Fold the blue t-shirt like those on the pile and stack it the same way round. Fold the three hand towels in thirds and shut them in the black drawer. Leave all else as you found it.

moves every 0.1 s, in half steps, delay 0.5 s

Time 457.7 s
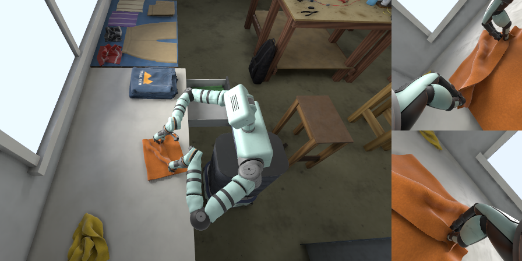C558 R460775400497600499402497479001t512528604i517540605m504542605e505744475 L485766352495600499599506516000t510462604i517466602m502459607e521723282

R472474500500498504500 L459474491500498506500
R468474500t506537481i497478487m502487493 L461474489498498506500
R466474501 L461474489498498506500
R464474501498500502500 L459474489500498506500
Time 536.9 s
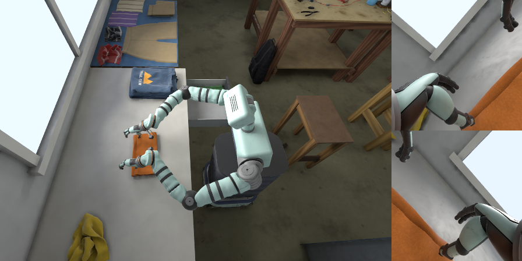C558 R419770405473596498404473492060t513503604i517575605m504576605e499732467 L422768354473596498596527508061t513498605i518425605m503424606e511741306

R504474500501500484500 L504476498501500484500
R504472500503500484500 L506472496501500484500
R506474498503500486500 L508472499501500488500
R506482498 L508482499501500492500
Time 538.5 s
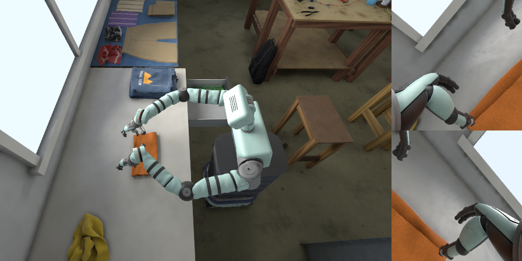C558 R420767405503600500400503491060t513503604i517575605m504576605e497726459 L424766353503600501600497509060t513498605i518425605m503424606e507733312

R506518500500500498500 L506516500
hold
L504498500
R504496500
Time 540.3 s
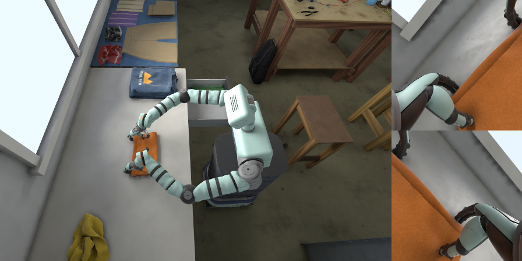C558 R425778406510599501401511491060t512503604i517575605m504575605e497731460 L429778353510599501599490510060t513497604i518425605m503424605e509739311

Lm501501500
hold
R500504500t500504500i500496500m500497500 L500504500500500498500t500496500i500502500m500503500
R492504499500500494500t500506500i500494500m500495500 L492502499500500494500t500494500i500505500m500505500
R482504499501500490500i500494500 L482502497501500492500m500505500
R480504499501500488500t500506500i500494500m500495500 L480504497501500488500t500494500i500505500m500505500
R484506499501500486500t500506500i500495500m500496500 L484504499501500486500t500494500i500505500m500505500
R488506499501500486500i500496501m500496501 L488504499501500486500t500495500i500505500m500505500
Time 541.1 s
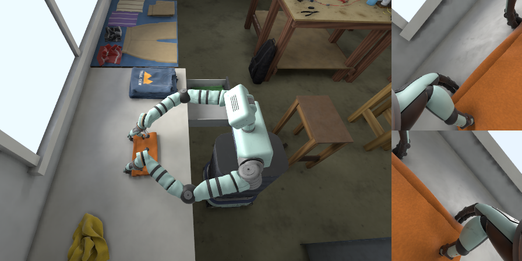C558 R425778406510599501401510491060t513503604i517576605m504576605e497731459 L429778353510599501599490510060t513497604i518425605m504424605e509739311

R492508499503500486500t500506500i500497501m500496501 L490504499501500486500t500495500i500504500m500504500
R492508499503500486500i500497501m500497501 L492506499501500486500t500495500i500504500m500504500
R496508500503500486500t500505500i500497501m500496501 L494506500501500486500t500495500i500503501m500504501
R502508500503500490500t500505500i500498501m500497501 L502506498t500495500i500502501m500503501
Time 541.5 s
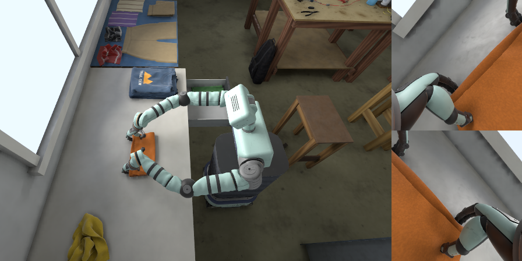C558 R422778406518598501402518491047t513507604i517565605m504568604e496730453 L426777353518598502598482510047t513493604i518434605m504432605e507736318

Rt500505500i500498501m500497501 Lt500495500i500502501m500503501
Rt500505500i500497501m500497501 Lt500495500i500503501m500504501
Rt500505500i500497501m500496501 Lt500495500i500503501m500504501
Rt500506500i501497500m500496500 L508504499498500498500t500494500i500504501m500504501
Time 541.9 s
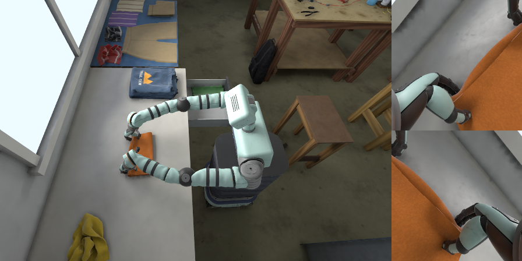C558 R419778405529596502405529491032t513512604i517556605m504559604e497726434 L423778352529596504595471509033t513488604i517444604m504441604e505727336

Rt500506500i501496500m500496500 Lt500494500i500505500m500505500
Rt500507500i500496500m500496500 Lt500493500i500505500m500505500
Rt500502500m500496501 Lt500493500i500506500m500505500
Ri500495500m500496500 Lt500497500i500506500m500505500
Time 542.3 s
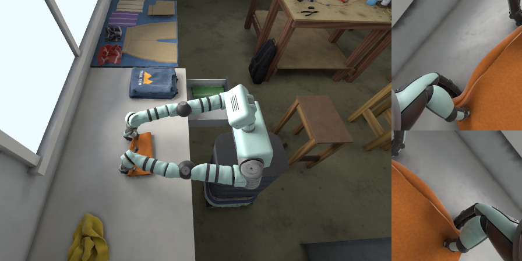C558 R418778405530595503405530491025t512515604i517551605m504555605e498725428 L423778352530595504595470509026t513484605i517447605m504444605e505726337

Ri500495500m500495500 Lt500497499i500506499m500506499
Ri500495500m500495500 Li500507498m500506499
R510502503i500494499m500494500 L508502499i500507498m500506500
Ri500494498m500494499 L508502499m500505500
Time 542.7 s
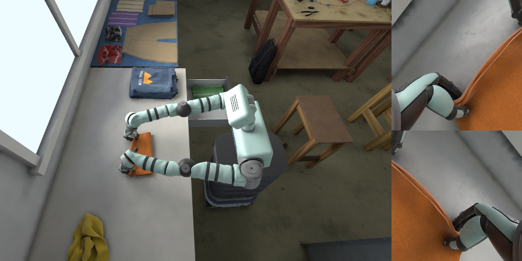C558 R419779405530595503405530491019t513516605i518547605m504550605e498725428 L423778352530595503595470509017t513481605i517453606m504450606e505725339

Rm500493499 Lm500506500
Rt500516497i499494497m500497498 L510502499t501486498i499505498m500504498
Rt501531492i498487494m500493496 Lt502472492i498513494m500507495
Rt503542484i497481488m501490493 Lt504461484i497520488m501511492
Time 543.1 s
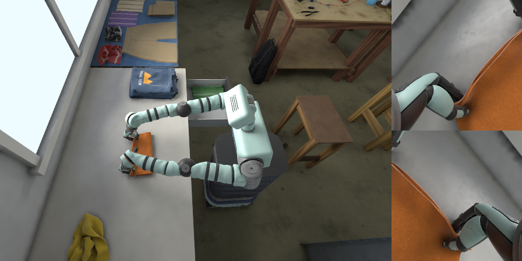C558 R418779405530595503405530491017t513514605i518543606m504545606e498725428 L423778352531595503595469509013t513482605i518457605m504455605e505725340

Rt503543482i497480487m501489493 Lt504460482i497520487m501512493
R506504500m502490494 Li497520487
Lm501512493
Rt503541482m501489494 Lt504462482e499512490
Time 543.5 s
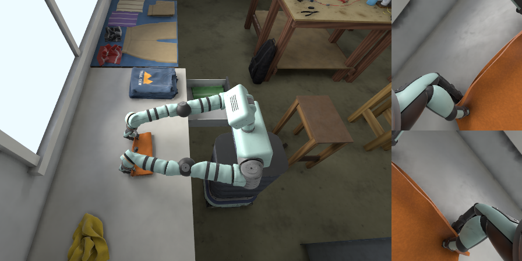C558 R419779405531595503405531491011t514515605i518537604m503541605e498725428 L423778353531595503595469509009t513482605i517461604m503459606e505725340

R506498500t503542481 L506500496
R508488503500500498500m502488493e495502516 L508490497502500498500t504461482
R508478503e494498522 L510480499m501513493
R510472503500498498500t503542481e499490510 L512470501500500498500i496522486
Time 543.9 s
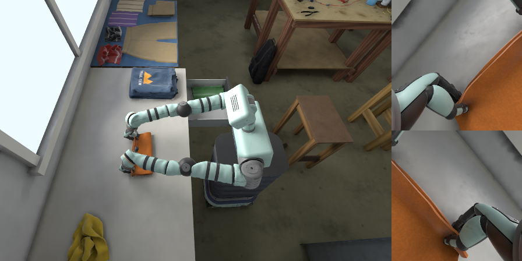C558 R419779405531595503405531491007t514519605i517537604m503539604e498725428 L423778353531595503595469509004t513478605i517463604m504460605e505725340

R514468501i496478486e500488498 L516466499
R518466503500500498500 L516466497500498498500t504461481
R518470503 L516470499t504460481
R516476503498500496500t503542480 L516474501500500498500
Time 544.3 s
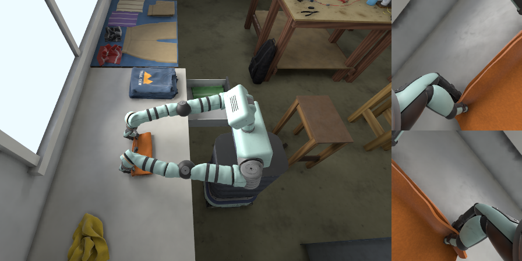C558 R419777405532595503406532491006t514519605i517538604m503538604e497725429 L423777352532595504594468509003t513477605i517462604m504461605e504726337

R512482503 L514482499
R512490501 L510490497t504460480m502513492
L508496499502500498500
hold
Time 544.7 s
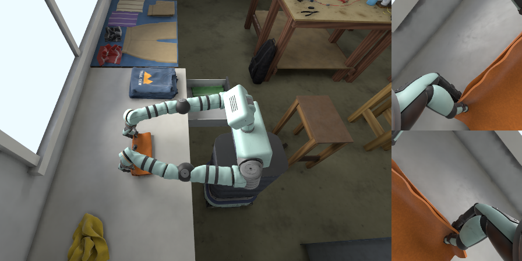C558 R420771405533594504406533491006t515520605i518538604m503538604e497722432 L424770352533594504594467510003t513477605i518462604m503462605e504724334

L510498501
hold
hold
hold
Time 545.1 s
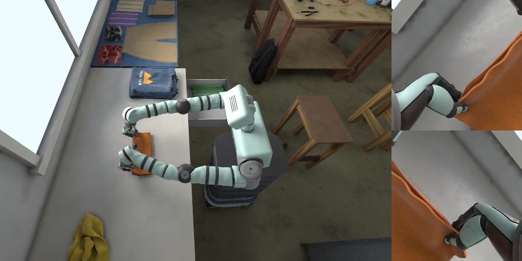C558 R420768405534594503407534490005t515520605i518538604m503538604e497720430 L425768352534594504594466510003t513477605i518462604m503461605e504724332

R522480502500500502500 L520480501500500502500
R534460505500500504500 L532464502498502504500
R542452507500500504500 L538456505498502506500
R544448505500502504500 L540450505500502506500
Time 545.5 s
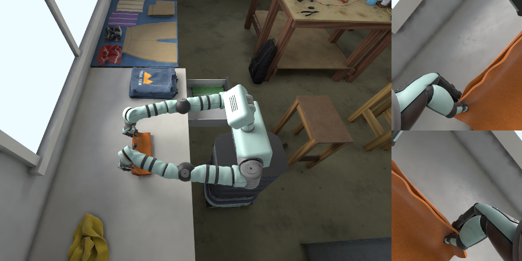C558 R420768405534594503407534490005t515520605i518538604m503538604e497720431 L425768353534594505593465509003t513477605i518462604m503461605e504723333

R546450505500502504500m502488493 L542452503500502504500
R546452505500502504500 L544454503500502504500
R550456506500502506500 L544456505500504506500
R554456506499504508500 L544456505502506506500
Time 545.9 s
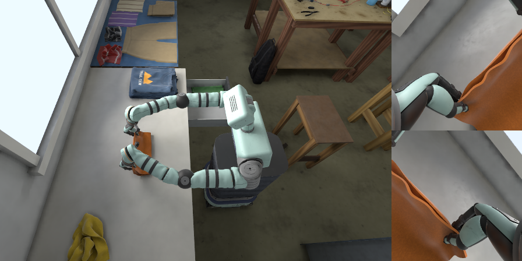C558 R424763406532595503406532490005t515520605i518538604m503538604e495722443 L428763353532595503594468509003t513477605i518462604m503461605e504726326

R560456506499506508500 L546458505502506506500
R566456509499508508500 L550458506499506508500
R569464511499508508500t503542480e515488545 L552462508499506508500
R571474513500508506500 L551468510499508508500
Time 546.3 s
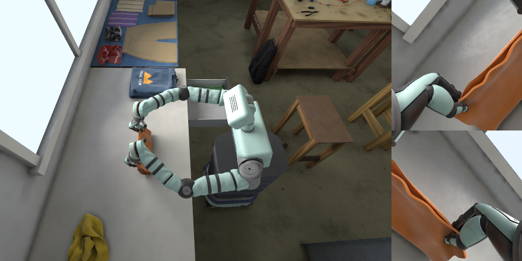C558 R434753407526596503404526492005t515520605i518538604m503537605e497720460 L438752354526597502596474507003t514477605i518461604m503461606e506727313

R569482513500508506500 L551478510499510508500
R569486511500508506500 L551484510502510506500
R570488509500510504500 L551488510502510504500
R568488509502512504500 L551492510502510504500
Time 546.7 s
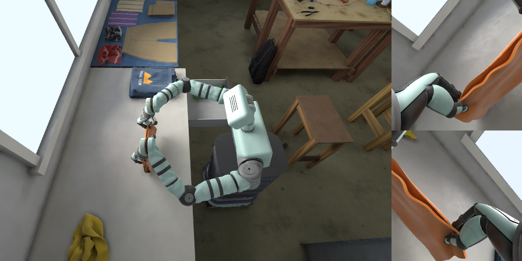C558 R447745409519598501402519497005t514520605i518539604m503538605e500716471 L447744356519598501598481503003t514477605i518461604m503461606e508726305

R566488509502512504500 L549492512500512504500
R563490511500510504500 L545492511500512504500
R562492509500510502500 L543494509502510504500
R560494508502510502500 L541494509502510504500
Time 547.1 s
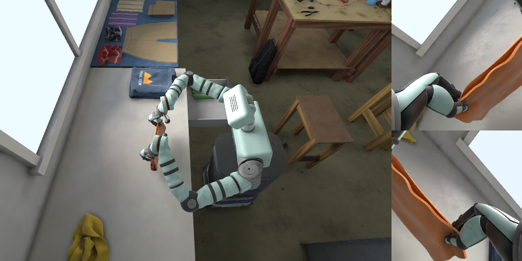C558 R460742411514599500401514503005t514520605i518539604m503538605e503712478 L457741358514599500599486496003t514476605i518461604m503461606e510725300

R558496508502510502500 L539494511500510502500
R552498508500508502500e508488505 L535494511500508502500
R530496506500504502500 L521496508
hold
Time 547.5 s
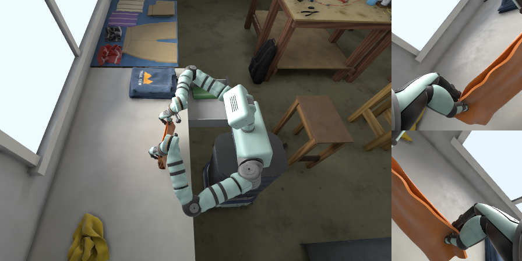C558 R474741413510600499401510511005t513521605i518539604m503538605e507706484 L467740360509600499599490488002t514476605i518461604m503461606e512725295

R502498500
R502498498
hold
B500501498
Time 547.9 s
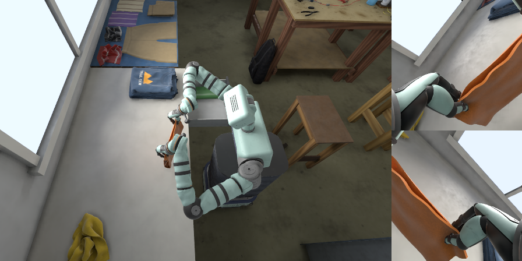C558 R485741415507600499402507517005t513521605i518539604m503538605e510700486 L474740362507600499598493482002t514476605i518461604m503461606e514724293

B499502492
B499504484
B499506476
B498508469
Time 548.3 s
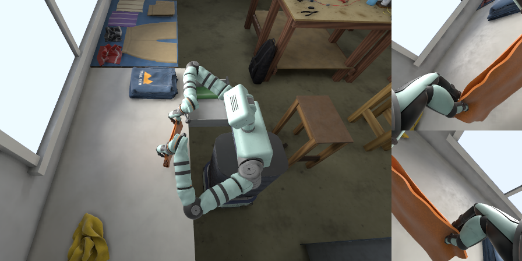C558 R485741415507600499402507517005t513521605i518539604m503538605e510700486 L474740362507600499598493482002t514476605i518461604m503461606e514724293

B497510462
B497512454
B497514448
B496516442
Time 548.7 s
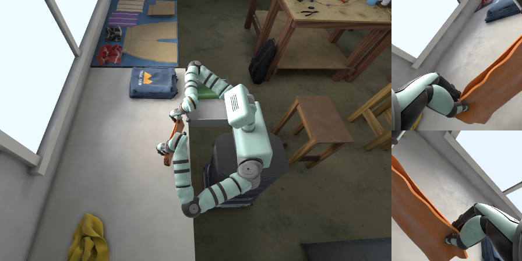C558 R487741418507600499402507521005t513521605i518539604m503538606e513700487 L474740366507600498597493479002t514476605i518461605m503461606e512724294

B496517436
B496518432
B495519428
B495520424
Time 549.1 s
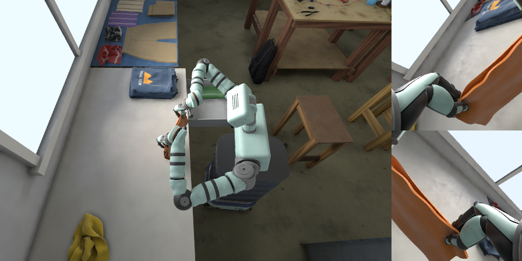C558 R492741428507600498406507533005t512521605i518539604m503539606e526700493 L473740378507600498594493466002t515476605i518461605m503462606e503724301

B496521422
B496521420
B495522418
B495522418
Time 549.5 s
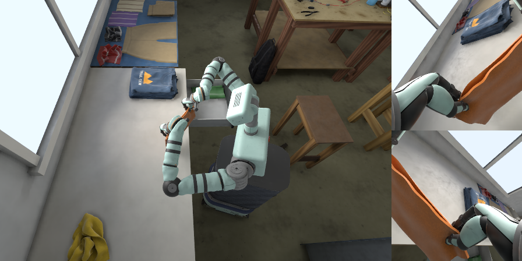C558 R504741442506600496414507551005t511521605i518539604m503539606e549700499 L475740396506600496585493449002t515476605i518461605m503462605e489724315

B495522418
Ri496478486 B495521419
B496521422
B496520425
